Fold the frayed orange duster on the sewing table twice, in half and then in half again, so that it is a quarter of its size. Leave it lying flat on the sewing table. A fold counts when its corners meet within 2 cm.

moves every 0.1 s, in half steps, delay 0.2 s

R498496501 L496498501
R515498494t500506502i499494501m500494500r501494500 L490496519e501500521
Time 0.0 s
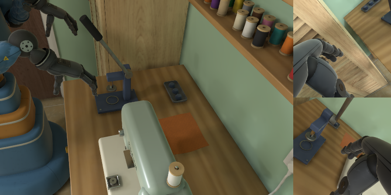C543 R445639404500600500596500528096t517487622i529606624m506607625r482607621e362606350 L410642500500600500404500472096t517513622i529394623m506393625r482393621e343643535

R543502484500502500500t500511502i499489501m500488500r501488500 L478494544e489506540
R566504477500506500500t500512501i499489501m500488500r501488500 L470494569e469512542
R579504471499506498500t500511500i499488500m500488500r501489500 L464494580e454514536
R584504473499506498500t500510500i499488500m500488500r501488500 L461494579e454512536
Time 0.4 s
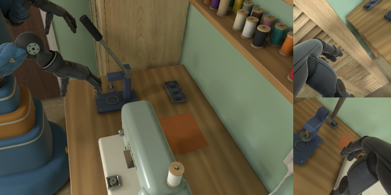C543 R454640401499600500597501526082t517497624i528595625m506597625r483596621e368604350 L406641509500600500404500472096t517513622i529394623m506393625r482393621e340645542

R587506482t500511500i499489500m500488500r501488500 L464494571e461508538
R590508494499504498500i500495500r501493500 L476496550e476504528
R589510510501506497500t500512500i500495500m500498500r500496500 L489496521
R583512516t499500500i500498500m500498500r500498500
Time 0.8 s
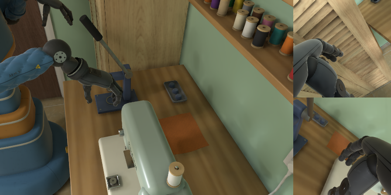C543 R474642397499600500597501523057t517509624i527583625m506583625r484583621e382604355 L399640523500600500404500472096t517513622i529394623m506393625r482393621e331646550

R575510517499504498500t500503500i500496500m500496500r500496500
R550504513t500508499i500494500 L498498501
R519498510t502524495i499487498m500493498
Rt500501500i500498500m500499500
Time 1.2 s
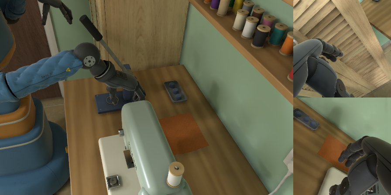C543 R490644399499600500598501520047t517515624i526578625m506579625r485579621e395609367 L399640524500600500404500472096t517513622i529394623m506393625r482393621e331647550

Rt500493501i500504500
hold
hold
hold
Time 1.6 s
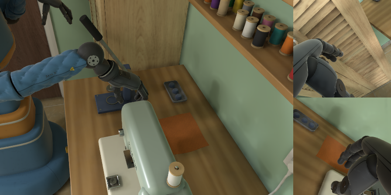C543 R490644400500600500598500520044t517517624i526577625m506578625r485579621e395609367 L399640523500600500404500472096t517513622i529394623m506393625r482393621e331646550

R496494501 L497498503
hold
hold
hold
R496496501 Le497502493
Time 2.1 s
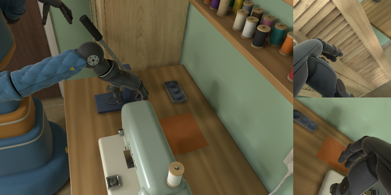C543 R490644400500600500598500520046t517516624i526578625m506578625r485579621e395609367 L399640524500600500404500472096t517513622i529394623m506393625r482393621e331646550

L496500501
L496502501e499506492
L498506501e502510493
L498508501e502512493
Re505512502 L498510501e502514493
